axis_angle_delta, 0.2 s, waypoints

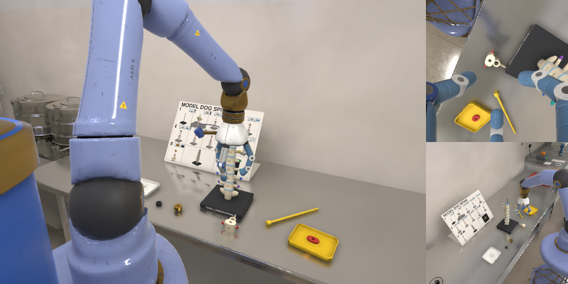R 400 -182 189, 0 0 -100, 94 -35 0, 59, tips 0 -37 147, 33 19 147, -33 19 146. Base. Camera -270 -190 525, 93 8 -35, 10 -99 4

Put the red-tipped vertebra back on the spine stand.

position: -1.0 -0.4 -3.6; rotation: 0.09 -0.19 0.98 0.7; gripper: 5.9; thumb: 0.0 0.0 -0.1; index: 0.0 0.0 0.0; middle: 0.0 0.0 0.0
